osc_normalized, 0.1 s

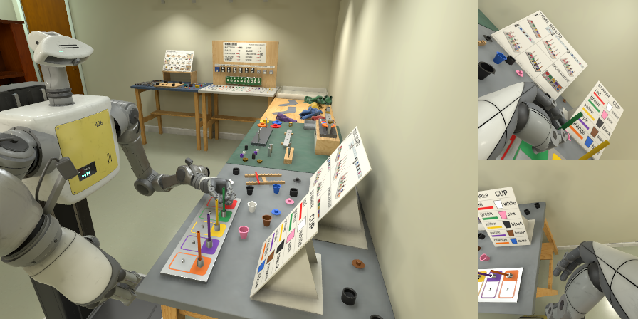R 477 -383 221, -27 64 -72, 84 -21 -50, 47, tips 13 19 134, 25 82 136, 7 82 135, -10 43 71. L 529 90 76, 44 -89 -10, -89 -45 0, 4, tips 17 -40 134, 26 -60 135, 6 -61 135, -11 -45 65. Base. Camera 760 -677 579, -21 89 -40, 97 23 1

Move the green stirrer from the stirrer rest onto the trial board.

[0.000, 0.000, 0.000, 0.000, 0.000, 0.000, 0.09, 0.000, 0.000, 0.000, 0.000, 0.000, 0.000, 0.000, 0.000, 0.000, 0.000, 0.000, 0.000, 0.000, 0.000, 0.000, 0.000, 0.000, 0.000, 1.00, 0.000, 0.006, 0.001, 0.000, 0.000, 0.000, 0.000, 0.000, 0.000, 0.000, 0.000, 0.000, 0.000, 0.000, 0.000]
